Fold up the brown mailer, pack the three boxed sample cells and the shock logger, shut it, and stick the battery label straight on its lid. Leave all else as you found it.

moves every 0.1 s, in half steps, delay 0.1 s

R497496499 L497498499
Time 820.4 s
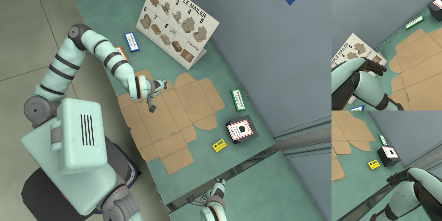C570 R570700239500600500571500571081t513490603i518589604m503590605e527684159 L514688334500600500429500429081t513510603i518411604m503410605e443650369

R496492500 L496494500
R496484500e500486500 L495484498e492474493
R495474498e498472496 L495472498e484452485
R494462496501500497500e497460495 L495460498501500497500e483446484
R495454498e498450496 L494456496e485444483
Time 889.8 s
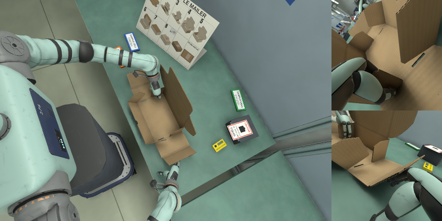C570 R528735266470586542575494566081t513490603i517589604m503590605e481681177 L517738354509600505457499591000t511469604i515459605m503458605e435681376

R477470540518528491500
R482470537519530489500
R481474540518530487500
R482476542516530488500i502500500
R484482541515530489500
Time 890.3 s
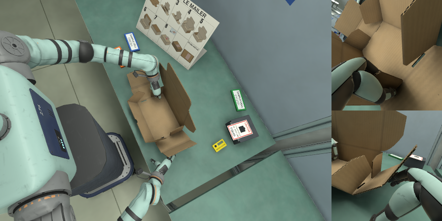C570 R522727276493578562589477539081t513490603i517589604m503590605e456695186 L517738354509600505457500591000t511469604i515459605m503458605e436681376

R483486539514532487500
R482492537513532485500
R484494536512530483500
R488496536509526487500
R497496537507520492500i501498500
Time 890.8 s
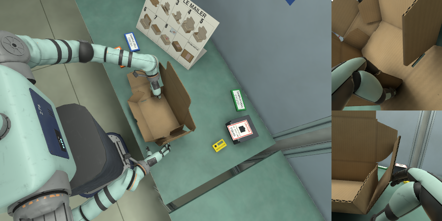C570 R518724285519569569592463512081t513490603i518591604m503590605e433700206 L517738354509600504458500591000t511469604i515459605m503458605e436681376

R519494535502504504500
R537490531495490513500
R544488528492484515500i501497501e581520488
R541486527492484511500i501496501e589516473
R523486520495484494500t501502501i501495502e569506459
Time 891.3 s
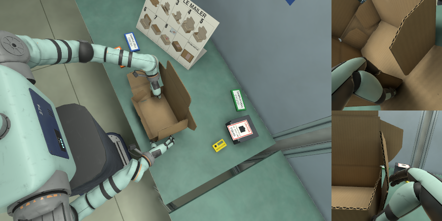C570 R525721293512572569594470515081t512487602i517586604m503590605e441703214 L517738354509600504458500591000t511469604i515459605m503458605e436681376

R505486515497484475500i501495501e543496446
R497488512500486467500t501504501i502496501e526492452
R495488513500484467500i502494502e522492463
R495492518493478477500t500505502i502493502
R498498523485472487500
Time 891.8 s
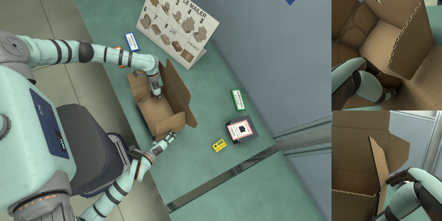C570 R524717296520569569580448529081t514488602i516583606m503590605e450702203 L517738354509599504458501591000t511469604i515459605m503458605e435681376

R501504526479470499500t499505502i503495501
R503510530477470507500i505493502
R502516532474472515500i507492502
R501520535470474521500i510490503
R500524538467476524500t500498500i512487504
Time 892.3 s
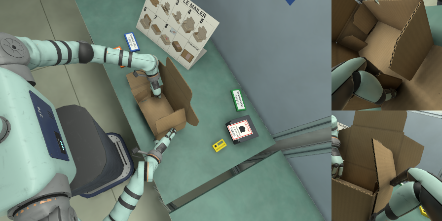C570 R524717296506580560575457550081t513492604i508588603m500593604e467698197 L517738354509599504458501591000t511471604i515461604m503459604e435681376

R497528541463478524500i513485505m502496501
R493528541460480519500t500498499i514483505
R492524535458482513500i515485505
R489524532456484505500i516486504 Lt503483496i501501500m500499501
R491518524460486499500i515495501m502500500 Lt506480496i501497501m500498501
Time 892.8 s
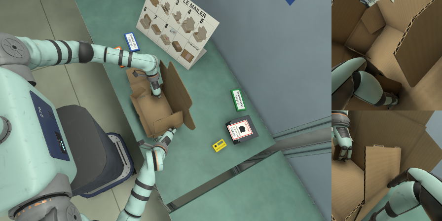C570 R525721299493595530575485564080t513490603i512575607m502590605e485695203 L516739355508599506457498590007t506483606i516466602m503461603e435681376

R492520517474488501500i515500500
R494522516486488504500i515500500
Ri515499500
Ri515501500
Ri515501500
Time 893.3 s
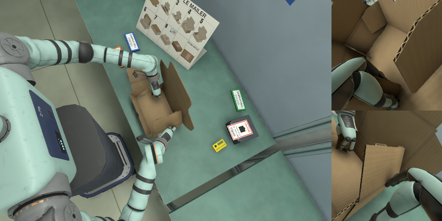C570 R526721298496598521574488566081t513490603i515576607m503590605e487694205 L517739355509599507457497590009t506486606i517467602m504461603e435681376

Ri516501500 L502522499
R493518519 L501522506
R496512515i517501499 L499522516
R500506513t500499500i515503499 L498522519
R501502511i513504498 L496522520
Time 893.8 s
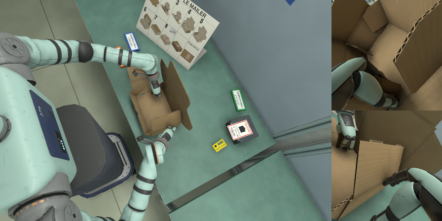C570 R526720298494598520573490568078t513490603i524571607m503590605e488693205 L516739357509599507457498590007t506482606i517466602m504460603e435681377

R503500507i509509498 L497522512
Ri506511498 L498522505t508480496i500499501
R501502506i504513498 Lt507480495m501500500
Ri503516497 Lt508479495i500501500
R500502509499498503500i501516497 Lt508477494
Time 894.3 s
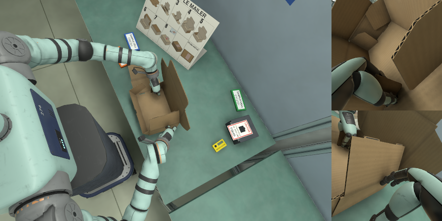C570 R526720297493598519572492569079t513489603i527571607m503590605e490692205 L516739359509600505457499590004t506479605i517465603m504460604e434680377

Ri500517497 Lt508476494i500502499m499501500
R501500506i500516497
R498496492501500502500i500515497 Lt508475493i500503498m500502499
R497494479503502501500i500513497
R492498477512510501500i498507498
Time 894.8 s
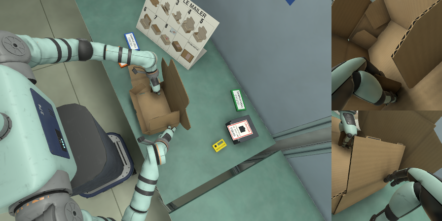C570 R525719295492598520572492568081t513489603i524586604m503590605e489692202 L516739360509599506456499590000t507476605i517465603m504461603e434680377

R484506481521518503500i497502500
R480512485526522503500i497498501
R479514488526522503500i497496501
R480516490525522501500i496496501
R478516491525522501500i497496501
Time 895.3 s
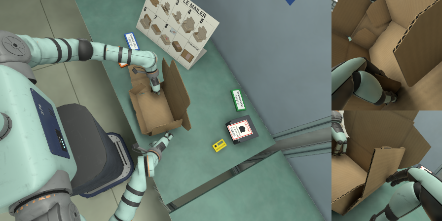C570 R520721291495591540583482552081t513489603i519586605m503590605e474696196 L516739359509600505456499590001t507477605i517465603m504462603e434680377

R478516491526522503500i498496501
R480514490526522503500i499496501
R480516490525522501500i500496501
R481516492523520502500
R489508496514512502500i501498500
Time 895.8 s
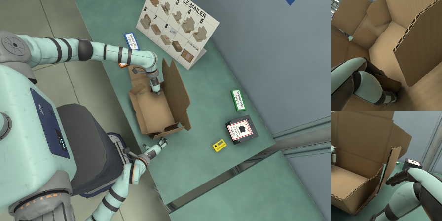C570 R513725289505577563593473526081t513489603i516581606m503590605e446699196 L516739359509600505456499590001t507477605i517465603m504462603e434680377

Ri501502500
Ri502504499
Ri502505499
Ri502505498 L499522498
Ri501503499 L502512499498502501500
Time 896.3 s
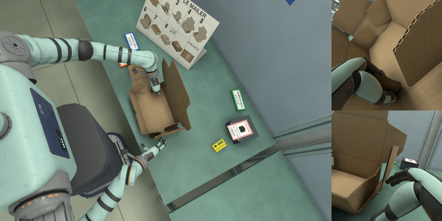C570 R513726288506576565593473523081t513489603i518584605m503590605e444699196 L516739359509600505456499590001t507477605i517465603m504462603e434680377

Ri501500500 L503500501500500500500
R503500501 L503496501
Ri500497501 L502494499
Ri500497501 L500496496499502498500t504483494i499508496m500502499
Ri499496501 L498496496
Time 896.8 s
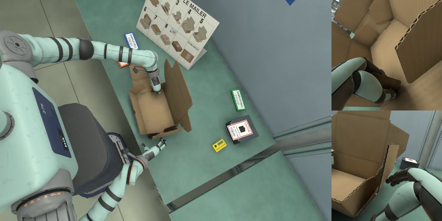C570 R513726289505576564594474523081t513489603i518583605m503590605e444699196 L517738360509599505456499590000t509471605i519462604m504460604e434680378

Ri499496501
hold
hold
R495498498500502500500 L499500503500508500500
R491498495500504500500 L498500505498516501500
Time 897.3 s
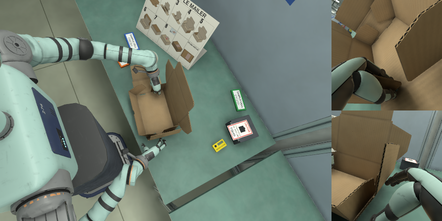C570 R513726289505576564594474523081t513489603i517580606m503590605e444699196 L517738360509599505457499590000t509472605i520463603m504460604e434680378

R488498494500504500500 L499500507498518501500i496506497m500504498
R488498494500504500500i501500500 L499500507498518501500
R488498494500504500500 L498500505498516501500
R491498495500504500500 L500502504500512500500
R491498495500504500500 L499506503
